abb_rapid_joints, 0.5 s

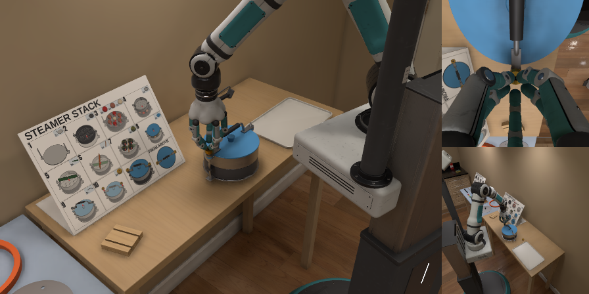R joints -45 22 117 0 41 -96, 386 331 1024, 0 0 -100, -78 62 0, 16, tips 0 -15 147, 15 -5 147, 9 13 146, -10 13 147, -15 -5 147. Torso joints 774. Base. Camera -522 874 1763, 68 -44 -58, -55 -83 -2
MoveAbsJ [-45.4,21.5,117.2,0.1,41.0,-96.3], vmax, fine, tool0;
g_MoveTo 16.0;
Set_thumb [0.0,-15.5,146.5];
Set_index [15.4,-4.8,147.0];
Set_middle [9.5,13.2,146.5];
Set_ring [-9.8,13.1,146.5];
Set_little [-15.0,-4.9,146.5];
Set_torso [774.0];
Set_base [0.0,0.0,0.0];

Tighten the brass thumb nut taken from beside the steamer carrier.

MoveAbsJ [-45.3,23.0,117.3,0.1,39.5,-95.5], vmax, fine, tool0;
g_MoveTo 2.3;
Set_thumb [0.0,-10.8,144.9];
Set_index [9.1,-2.7,143.9];
Set_middle [6.3,8.7,143.8];
Set_ring [-6.0,8.6,143.9];
Set_little [-9.5,-3.2,144.0];
Set_base [-0.1,0.1,0.0];
